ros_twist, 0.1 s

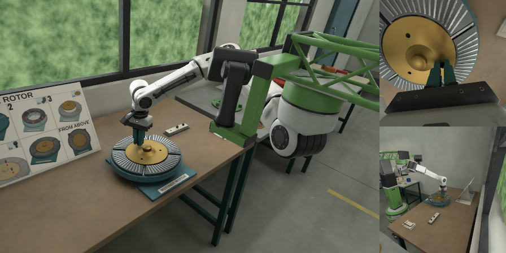R 893 75 86, 0 0 -100, 92 39 0, 12. Base. Camera 169 664 700, 54 -68 -49, -73 -67 13

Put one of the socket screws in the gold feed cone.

twist: {linear: {x: 0.000, y: -0.001, z: -0.003}, angular: {x: 0.00, y: 0.00, z: -1.99}}
gripper: {position: 0.026}
cmd_vel: {linear: {x: 0.000, y: 0.000}, angular: {z: 0.00}}
